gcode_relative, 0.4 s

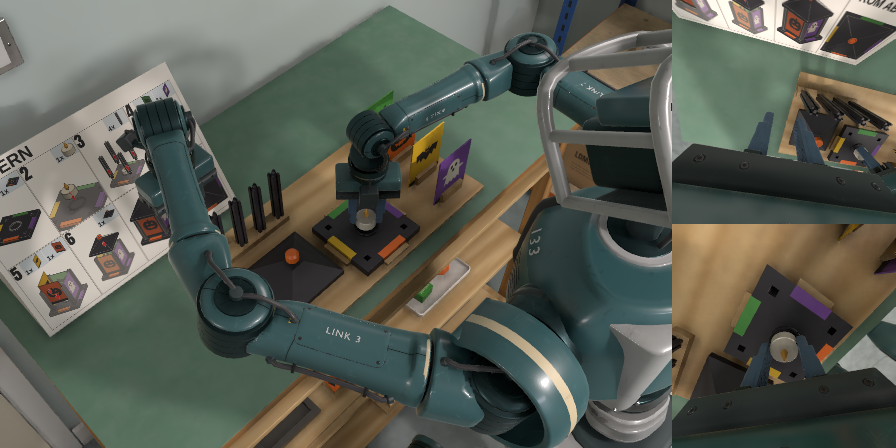R 460 -6 57, 1 0 -100, -70 -72 0, 36. L 590 274 190, 0 -1 -100, -1 -100 1, 30. Base. Camera -59 594 1050, 43 -44 -79, -72 -70 -1

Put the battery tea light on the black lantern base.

T1 G91 G1 X-0.2 Y-1.2 Z-3.5 A0.0 B0.0 C0.0 S0.3
